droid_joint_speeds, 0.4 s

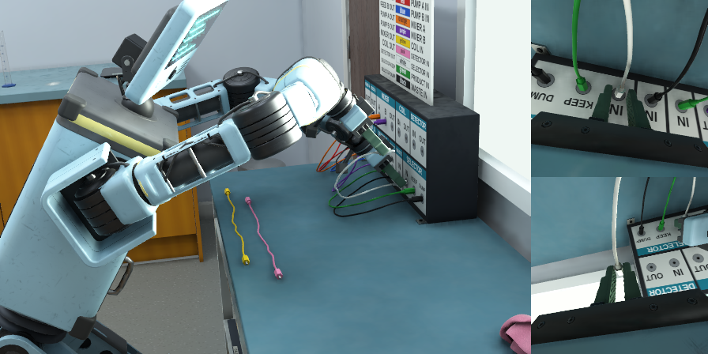R joints 148 20 -100 89 -103 76 -108, 645 -65 1065, 65 0 -76, -1 100 -1, 13. L joints 135 19 -110 73 -110 57 -116, 741 122 921, 64 1 -77, 0 100 1, 24. Torso joints 340. Base. Camera 214 -1598 1540, 11 94 -32, 99 -13 -6

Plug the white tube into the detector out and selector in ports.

[-0.02, -0.05, 0.00, -0.06, -0.01, -0.01, -0.01, 1.00, 0.07, 0.03, -0.04, 0.10, 0.03, 0.01, 0.05, 0.78, 0.001, 0.000, 0.000, 0.000]
